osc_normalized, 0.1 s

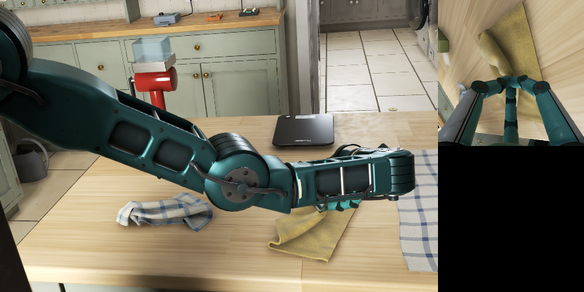R 474 -369 932, 42 36 -83, -83 -23 -52, 0, tips 0 -7 153, 4 3 151, -9 5 153. Camera -380 -378 1466, 88 23 -41, 20 -97 -11

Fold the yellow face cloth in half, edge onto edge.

[-0.003, -0.001, -0.002, 0.010, -0.005, 0.001, 0.44, 0.000, 0.000, 0.000, 0.000, 0.000, 0.000, 0.000, 0.000, 0.000]
